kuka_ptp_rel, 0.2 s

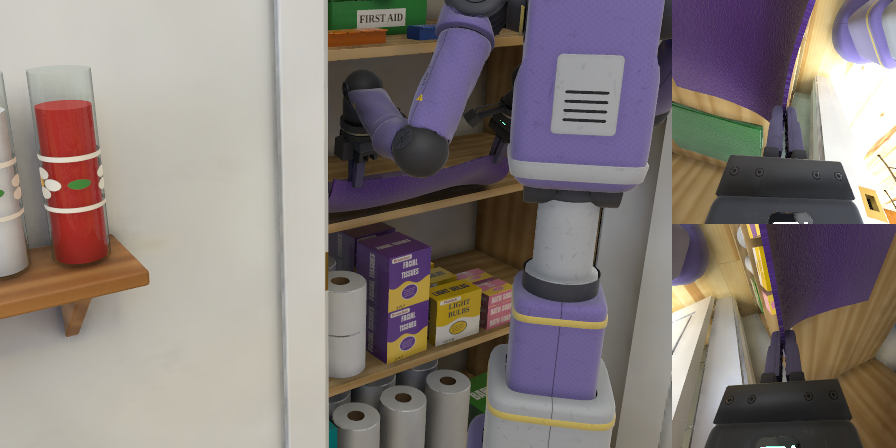R joints 42 -3 -63 79 27 -80 -71, 351 118 971, 27 27 -92, 65 66 38, 3. L joints -32 10 51 130 36 -97 -75, 128 366 970, 21 10 -97, -69 -69 -22, 3. Torso joints 506. Camera -1143 120 1357, 92 20 -34, 22 -98 0

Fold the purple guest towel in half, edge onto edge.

R: PTP_REL {A1 1.56, A2 0.77, A3 1.20, A4 5.38, A5 2.52, A6 -8.12, A7 1.44}
R: GRIP(0.0)
L: PTP_REL {A1 -1.21, A2 0.01, A3 4.93, A4 3.27, A5 6.74, A6 -3.28, A7 0.01}
L: GRIP(0.0)
